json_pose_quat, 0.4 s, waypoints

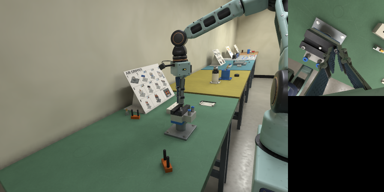R 411 -179 145, 0 1 -100, 72 -69 0, 9. Base. Camera 115 488 400, 58 -76 -30, -80 -59 -8
{"arm": {"position": [0.411, -0.179, 0.145], "rotation": [0.003, -0.920, -0.391, 0.000], "gripper": 0.009}, "base": [0.000, 0.000, 0.000]}

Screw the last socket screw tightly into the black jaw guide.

{"arm": {"position": [0.410, -0.178, 0.145], "rotation": [-0.002, -0.999, 0.054, 0.003], "gripper": 0.000}}
